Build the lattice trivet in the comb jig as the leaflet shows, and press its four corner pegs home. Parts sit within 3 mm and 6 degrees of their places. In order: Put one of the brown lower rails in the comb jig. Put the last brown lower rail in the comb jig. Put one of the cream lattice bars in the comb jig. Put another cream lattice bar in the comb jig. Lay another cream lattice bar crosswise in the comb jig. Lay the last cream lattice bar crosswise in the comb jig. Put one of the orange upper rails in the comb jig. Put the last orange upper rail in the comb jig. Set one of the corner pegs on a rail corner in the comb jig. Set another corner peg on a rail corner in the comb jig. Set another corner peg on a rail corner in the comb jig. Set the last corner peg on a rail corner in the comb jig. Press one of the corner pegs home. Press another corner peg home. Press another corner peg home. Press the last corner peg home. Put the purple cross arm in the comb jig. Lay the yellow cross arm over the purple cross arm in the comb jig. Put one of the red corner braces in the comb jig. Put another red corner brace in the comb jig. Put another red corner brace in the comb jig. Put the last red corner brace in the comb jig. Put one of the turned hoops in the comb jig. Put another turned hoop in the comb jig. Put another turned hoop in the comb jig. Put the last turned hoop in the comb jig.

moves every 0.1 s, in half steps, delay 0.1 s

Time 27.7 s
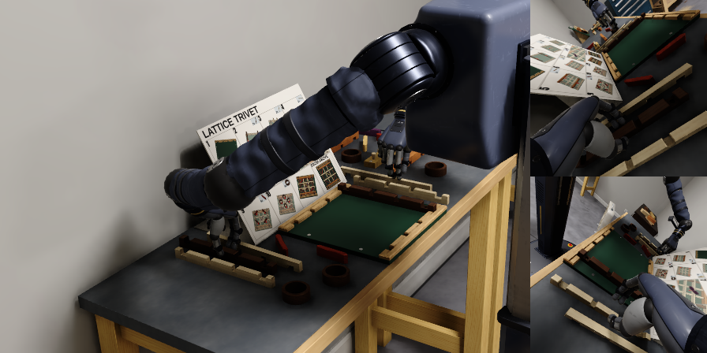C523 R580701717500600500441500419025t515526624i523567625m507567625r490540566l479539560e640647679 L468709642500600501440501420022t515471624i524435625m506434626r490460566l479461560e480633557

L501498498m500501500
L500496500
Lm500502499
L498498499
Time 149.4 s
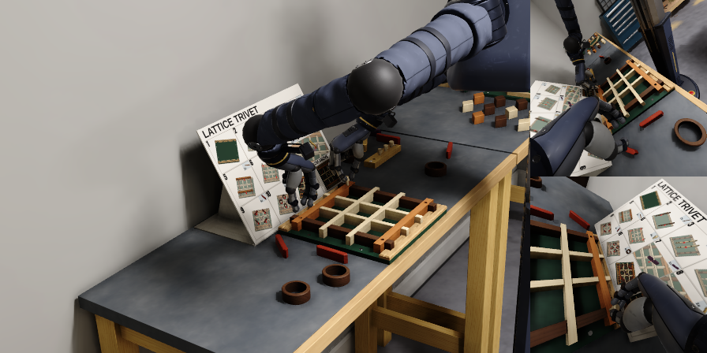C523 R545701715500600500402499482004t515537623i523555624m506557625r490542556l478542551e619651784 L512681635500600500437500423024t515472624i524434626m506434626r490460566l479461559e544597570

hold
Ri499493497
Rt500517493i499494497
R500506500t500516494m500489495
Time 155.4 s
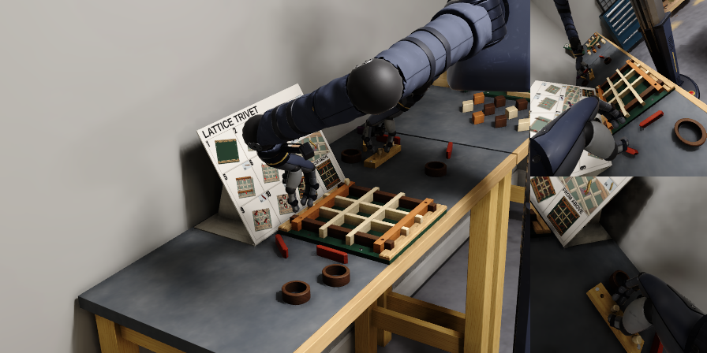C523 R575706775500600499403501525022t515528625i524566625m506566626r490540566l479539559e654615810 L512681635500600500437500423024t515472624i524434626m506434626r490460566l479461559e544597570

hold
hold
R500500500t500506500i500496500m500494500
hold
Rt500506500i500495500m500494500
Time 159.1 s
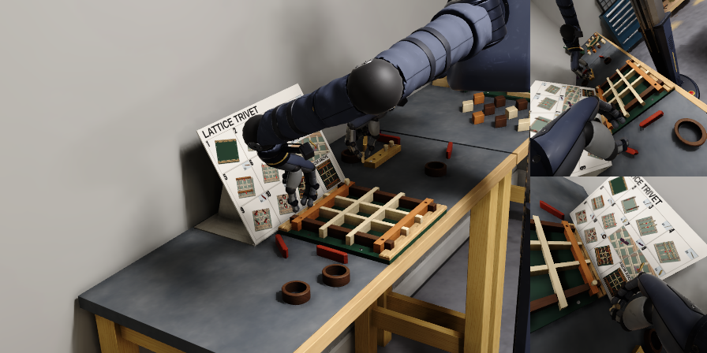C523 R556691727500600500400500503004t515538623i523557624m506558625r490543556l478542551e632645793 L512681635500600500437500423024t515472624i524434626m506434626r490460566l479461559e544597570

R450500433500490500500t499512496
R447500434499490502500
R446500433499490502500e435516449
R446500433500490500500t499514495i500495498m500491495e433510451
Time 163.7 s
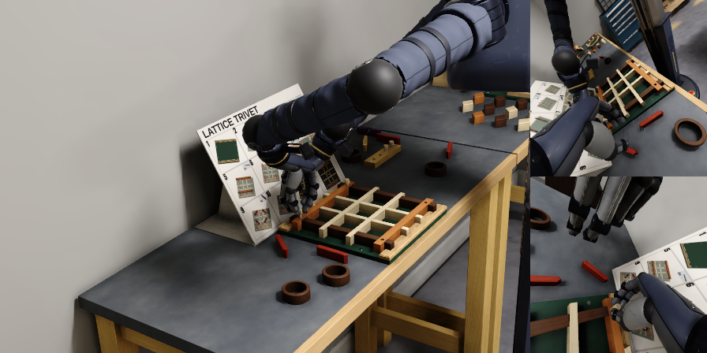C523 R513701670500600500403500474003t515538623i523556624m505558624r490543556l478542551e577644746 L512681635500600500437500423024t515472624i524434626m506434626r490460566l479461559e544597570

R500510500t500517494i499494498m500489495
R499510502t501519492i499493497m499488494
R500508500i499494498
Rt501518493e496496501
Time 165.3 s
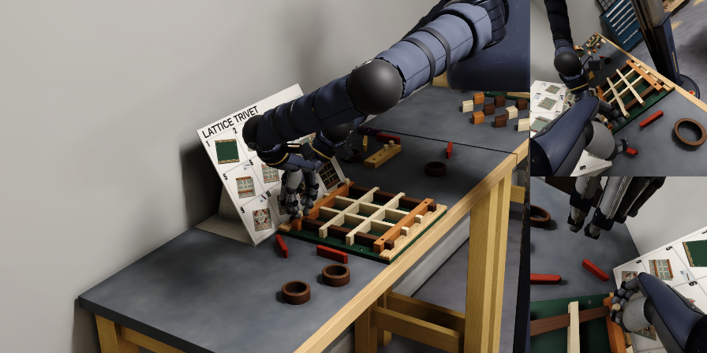C523 R513703670500600500403500474010t515535624i524559624m506561625r490543556l478542551e577644746 L512681635500600500437500423024t515472624i524434626m506434626r490460566l479461559e544597570

R499474502r500499503l500499503
R499466502r500498507l501498506
R502464507r500500504l500499503
R507466512500502500500i500501500r500500504l500500503
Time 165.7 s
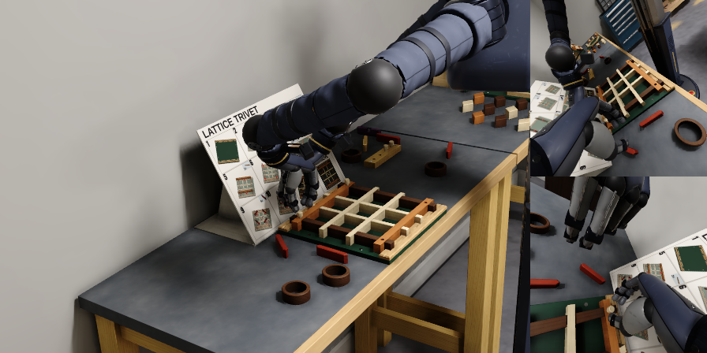C523 R513696670500600499403500474021t515529624i524565625m506566625r490541561l478540555e576642748 L512681635500600500437500423024t515472624i524434626m506434626r490460566l479461559e544597570

R517476529500504500500r500500502l500500502
R529486547500506500500r500500502
R539496562500508500500e525504561
R544500568500510500500r500500502l500500501
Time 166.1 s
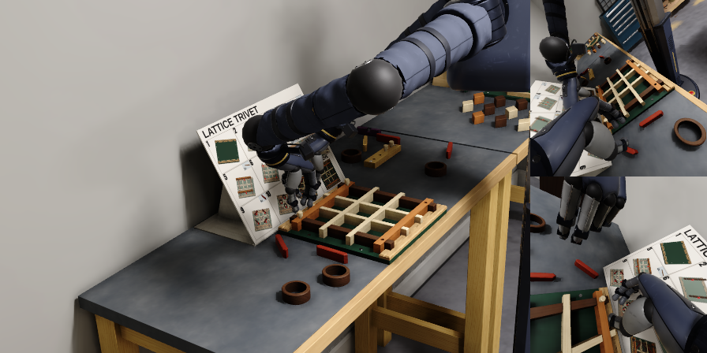C523 R517692678500600499403500478022t515528624i524566625m506566625r490541564l478540558e578642755 L512681635500600500437500423024t515472624i524434626m506434626r490460566l479461559e544597570

R545502572501510498500r500499501
R547502573501510498500r500499501
R545502572500510500500l501499501
R545502572500508500500e545494562
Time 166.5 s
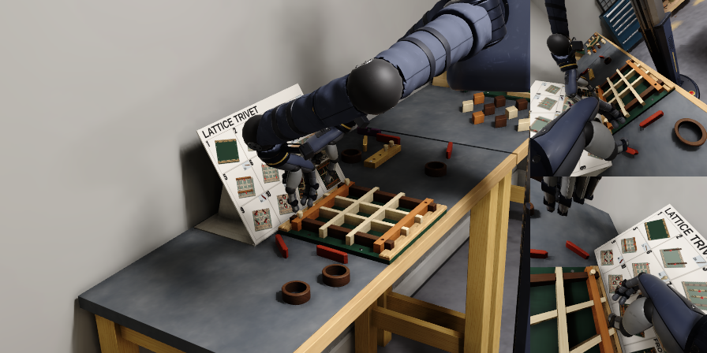C523 R527692694500600499401500485022t515528624i524566625m506566625r490540566l478540559e586643770 L512681635500600500437500423024t515472624i524434626m506434626r490460566l479461559e544597570

R545504572501508498500e545488562
R545502572501510498500e551488557
R544502574500510500500e557486557
R546504575502510501500e560482556
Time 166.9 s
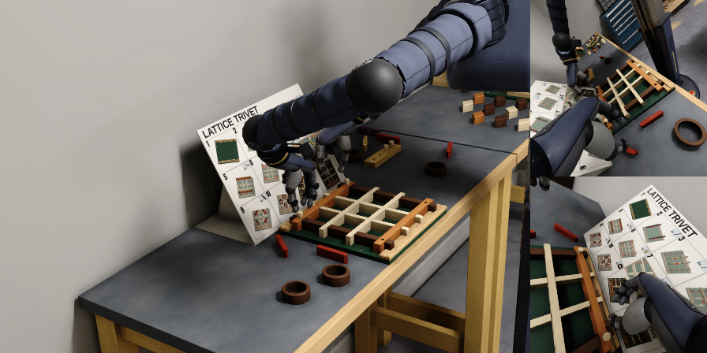C523 R537692711500600499400500492022t515528624i524566625m506566625r490540566l479539559e597641784 L512681635500600500437500423024t515472624i524434626m506434626r490460566l479461559e544597570

R547502573501510498500e558478553
R545502572501510498500e559474551
R543502572500510500500e562470548
R543502572500510500500e564466546
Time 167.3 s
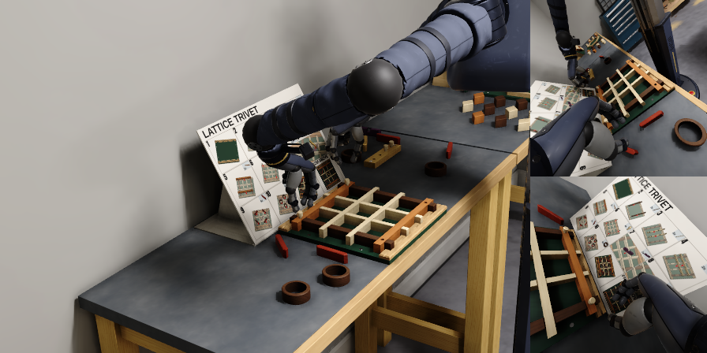C523 R547693727500600500400500500022t515528624i524566625m506566625r490540566l479539559e611637796 L512681635500600500437500423024t515472624i524434626m506434626r490460566l479461559e544597570

R545502572500510500500e565460543
R547502573500508500500e564456540
R545502572500510500500
R545502572501510498500
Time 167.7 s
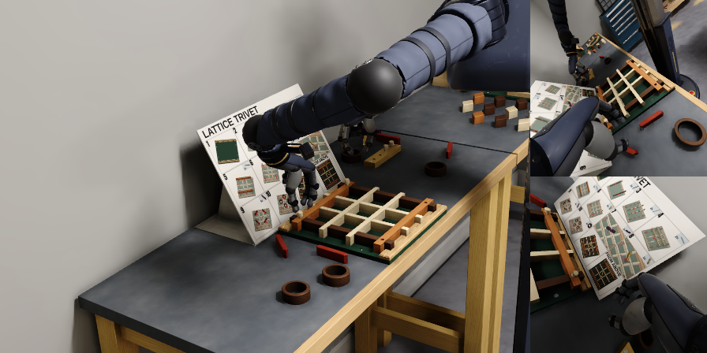C523 R556693742499600500400499506022t515528624i524566625m506566625r490540566l479539559e625628806 L512681635500600500437500423024t515472624i524434626m506434626r490460566l479461559e544597570

R545500572501510498500
R545502572500510500500
R545502572500510500500
R545502572500510500500
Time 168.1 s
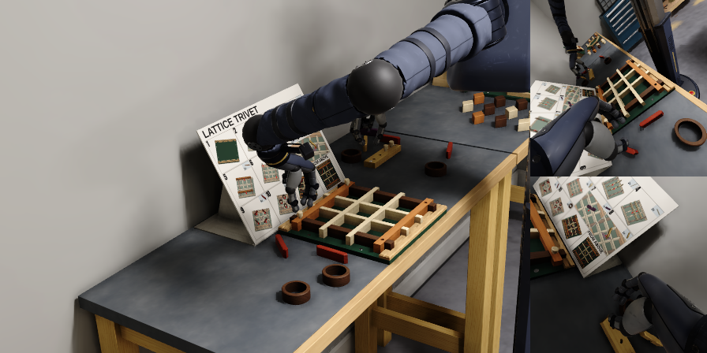C523 R567694760500600500401500515022t515528624i524566625m506566625r490540566l479539559e639616813 L512681635500600500437500423024t515472624i524434626m506434626r490460566l479461559e544598570

R547502573500510500500
R545504572500510500500
R540506565500508500500
R535508555500506500500
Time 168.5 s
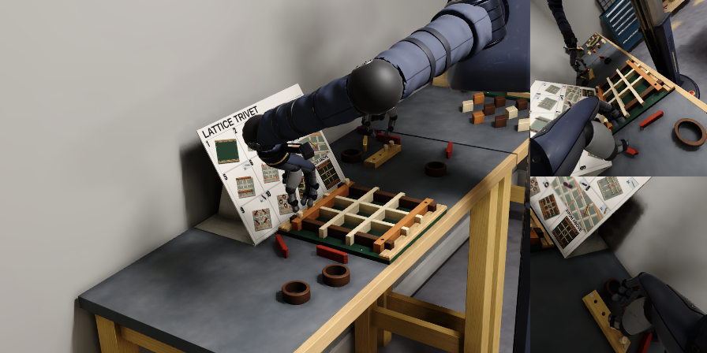C523 R577694776500600499403500523022t515528624i524566625m506566625r490540566l479539559e650602815 L512681635500600500437500423024t515472624i524434626m506434626r490460566l479461559e544598570

R522516535
R510524517500502500500
R503526505
R500522500
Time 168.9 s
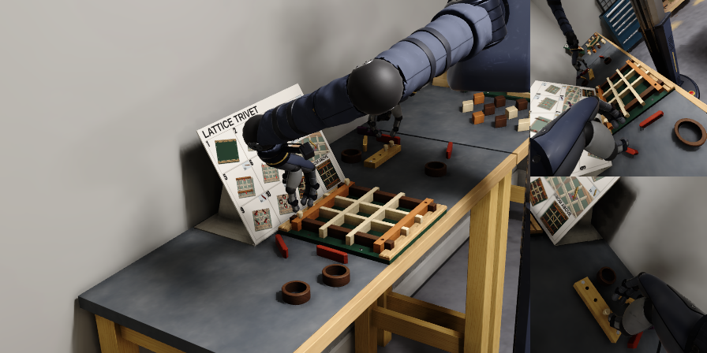C523 R581698783500600499403500525022t515528624i524566625m506566625r490540566l479539559e653598815 L512681635500600500437500423024t515472624i524434626m506434626r490460566l479461559e544598570

R500516500
R500510500
R500506500
hold
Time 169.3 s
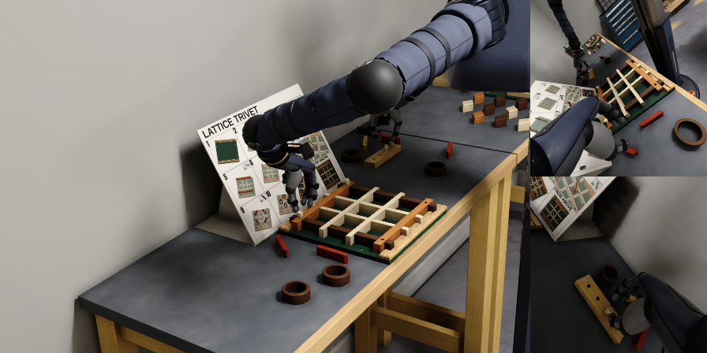C523 R581702783500600499403500525022t515528624i524566625m506566625r490540566l479539559e652601815 L512681635500600500437500423024t515472624i524434626m506434626r490460566l479461559e544598570

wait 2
R500502500
R500506500
R500510500
R500512500502500499500
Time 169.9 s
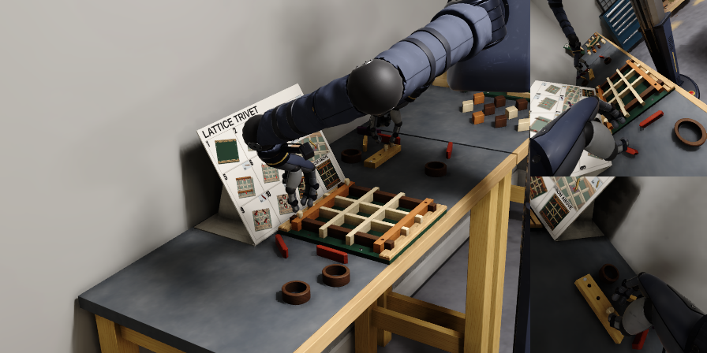C523 R581702783500600499403500525022t515528624i524566625m506566625r490540566l479539559e652601815 L512681635500600500437500423024t515472624i524434626m506434626r490460566l479461559e544598570

R500514500
R501514498
R501512498
R500510500
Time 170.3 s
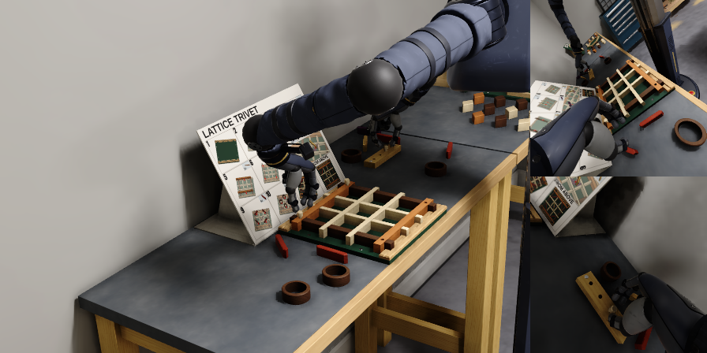C523 R581705783500600501403500525022t515528624i524566625m506566625r490540566l479539559e651604815 L512681635500600500437500423024t515472624i524434626m506434626r490460566l479461559e544598570

R500508500
hold
R500502500
hold
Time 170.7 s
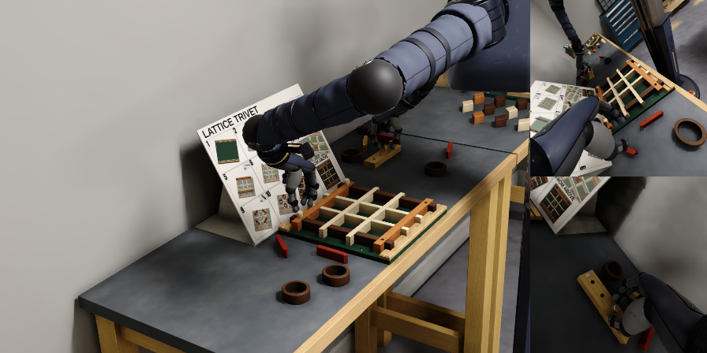C523 R581707783500600500403500525022t515528624i524566625m506566625r490540566l479539559e651605814 L512681635500600500437500423024t515472624i524434626m506434626r490460566l479461559e544598570

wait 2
Rt500503500i500496500m501496500
hold
Rt500503500
Rt500503500i500496500m500496500
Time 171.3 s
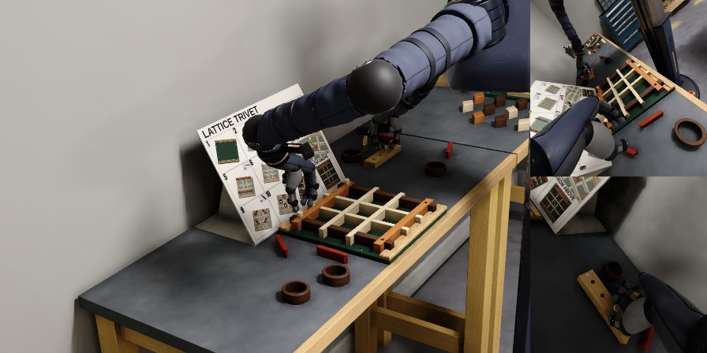C523 R581707783500600500403500525018t515530624i524563625m506563625r490540566l479539559e651605814 L512681635500600500437500423024t515472624i524434626m506434626r490460566l479461559e544598570

Ri500496500m500496500
Rt500503500i500496500m500496500
Rt499503500i500496500m500496500
hold
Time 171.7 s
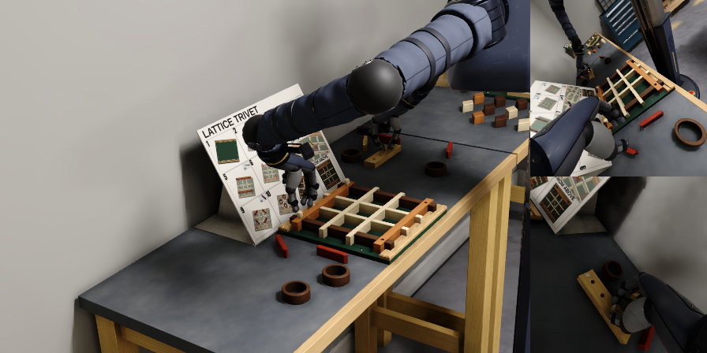C523 R581707783500600501403500525010t516533624i524558625m507559625r490540566l479539559e651605814 L512681635500600500437500423024t515472624i524434626m506434626r490460566l479461559e544598570

Rt500499500i500501500m499500500
Rt501512496i498495498m499495497r500500499l500500499
Rt503524490i497490495m499489494r500500497l500500497
Rt503527488i497487494m499487493l501500497
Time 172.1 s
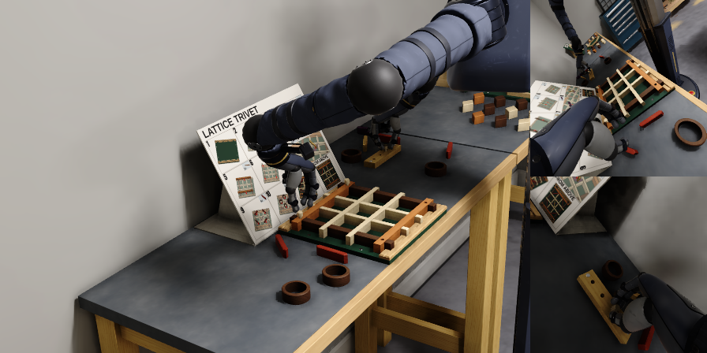C523 R581707783500600501403500525008t515534624i524557625m506558625r490540566l479539559e651605814 L512681635500600500437500423024t515472624i524434626m506434626r490460566l479461559e544598570

Rt502518494i499491497m500490496r500500497
R500498500t501516494i499492497m500491496r500500497l501501497
R500494500
R500488500t500514495m500492496r500500497
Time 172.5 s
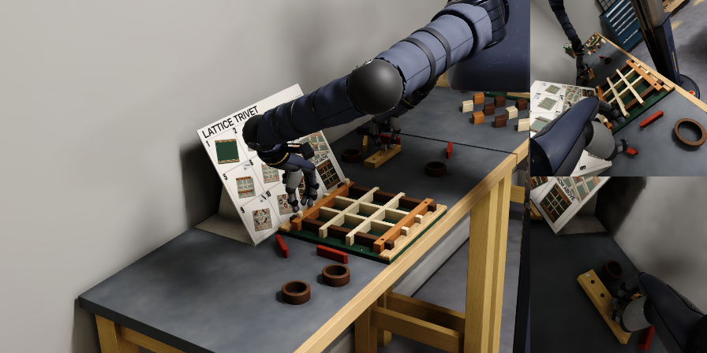C523 R581707783500600500403500525004t516537623i523556625m506557625r490540563l479539556e651605814 L512681635500600500437500423024t515472624i524434626m506434626r490460566l479461559e544598570

R500482500t500513495i499493497r500500497l500500498
R500478500t500512496i499494498m499493497l500500498
R498474499t500512496i499495498m499493497r500501497
R499468498t500511496l500501499
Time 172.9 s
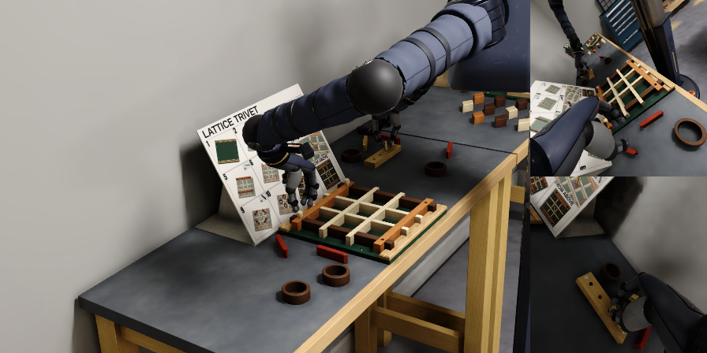C523 R581704783500600501403500525004t516536623i524555624m507557625r490540559l479540553e652603815 L512681635500600500437500423024t515472624i524434626m506434626r490460566l479461559e544598570

R502458492l500501499
R501458482500498500500r499501499
R497466466498494499500
R492478446500488500500t500513496r499501499l500501499
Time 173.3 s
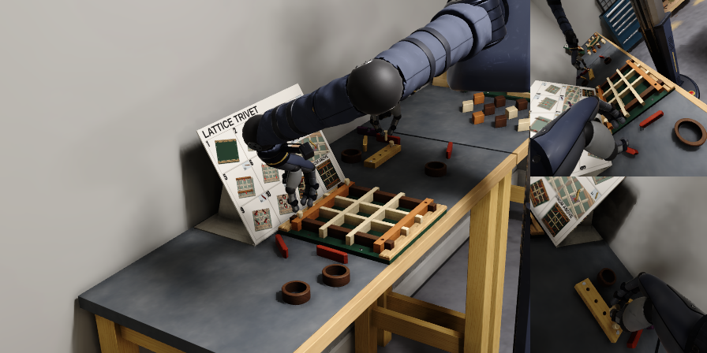C523 R581695780500600500403500525005t516536623i524555624m506557625r490541557l479541552e653598815 L512681635500600500437500423024t515472624i524434626m506434626r490460566l479461559e544598570

R486490428500482500500e477532500
R485498417500480500500
R484502415500480500500
R487502411500478500500
